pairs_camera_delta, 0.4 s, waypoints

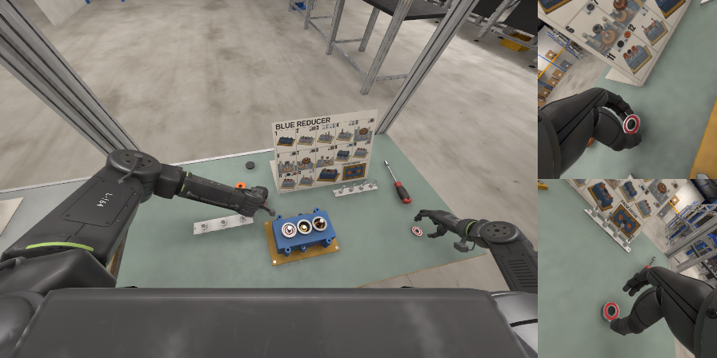R 565 174 651, 0 56 83, -21 -81 55, 48, tips 12 8 104, 20 69 106, 5 70 105, -8 33 56, -18 33 50. L -27 96 746, 0 56 83, -26 80 -54, 29, tips 13 -19 104, 20 -61 105, 5 -61 105, -8 -34 53, -18 -33 48. Base. Head 0 56. Camera 1549, 0 -56 -83

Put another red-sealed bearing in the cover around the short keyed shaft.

R: position x=+0 y=+0 z=+0 grip=+1 thumb thumb_x=+0 thumb_y=+0 thumb_z=+0 index index_x=+0 index_y=+0 index_z=+0 little little_x=+0 little_y=+0 little_z=-1 | L: position x=+0 y=-17 z=-26 rotation rx=+0.2 ry=+0.1 rz=+0.0 grip=-15 thumb thumb_x=+1 thumb_y=-10 thumb_z=-2 index index_x=-1 index_y=+8 index_z=-1 middle middle_x=+0 middle_y=+6 middle_z=-1 ring ring_x=+0 ring_y=+0 ring_z=-2 little little_x=+0 little_y=+0 little_z=-3 | base forward=+0 left=+0 turn_left=+0.0 | head pan=-0.2 tilt=+0.0
